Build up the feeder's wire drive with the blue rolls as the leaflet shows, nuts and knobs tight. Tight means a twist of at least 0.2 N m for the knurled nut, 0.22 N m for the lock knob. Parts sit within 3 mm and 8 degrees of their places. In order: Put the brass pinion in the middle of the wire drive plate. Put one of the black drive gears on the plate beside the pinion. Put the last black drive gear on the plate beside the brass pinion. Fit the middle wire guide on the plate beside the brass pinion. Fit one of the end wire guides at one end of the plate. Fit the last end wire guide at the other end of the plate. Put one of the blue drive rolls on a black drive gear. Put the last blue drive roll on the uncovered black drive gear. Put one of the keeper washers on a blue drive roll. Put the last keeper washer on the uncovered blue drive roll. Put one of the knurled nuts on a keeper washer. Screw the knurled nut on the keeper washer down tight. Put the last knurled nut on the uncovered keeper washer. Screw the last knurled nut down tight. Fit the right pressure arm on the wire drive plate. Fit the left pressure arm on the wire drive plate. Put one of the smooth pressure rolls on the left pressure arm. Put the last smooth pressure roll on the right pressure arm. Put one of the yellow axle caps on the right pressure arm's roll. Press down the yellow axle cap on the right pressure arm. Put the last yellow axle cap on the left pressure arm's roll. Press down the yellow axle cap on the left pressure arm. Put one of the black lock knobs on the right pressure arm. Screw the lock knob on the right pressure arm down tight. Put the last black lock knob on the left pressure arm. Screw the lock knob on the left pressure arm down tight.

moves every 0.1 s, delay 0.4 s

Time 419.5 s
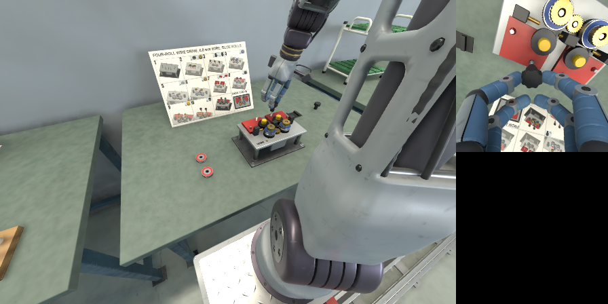C549 R540575380487599511436500423023t518481647i518520647m482510644r482490644e539471289 E476548

R499508498500482500500i499490497r500499500
R499507498500485500500i499490497m500501500
R499505500t500506498i499491497m500502500
R500503500500499500500i499491497
R500502501500504500500t500507498i499491497m500501500
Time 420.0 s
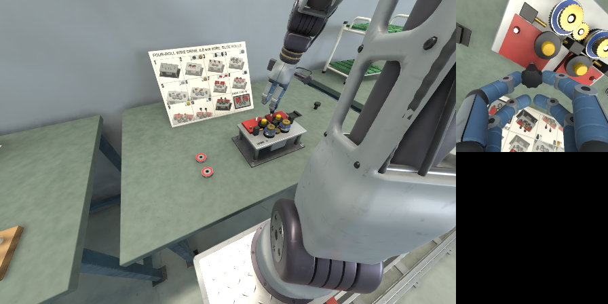C549 R540578380486599509449500414023t518481647i518520647m482509644r482491644e539471291 E476548

R500501501500512500500t500508497i499488496m500498499r500502499
R501501503500523500500t500510496i499486495m500495498r500504498
R502501503500536500500i499485495r500505498
R504500504500548500500t500511496i499485495m500496499r500504499
R505500504501555500500t500511496i499484495m500497499r500503499
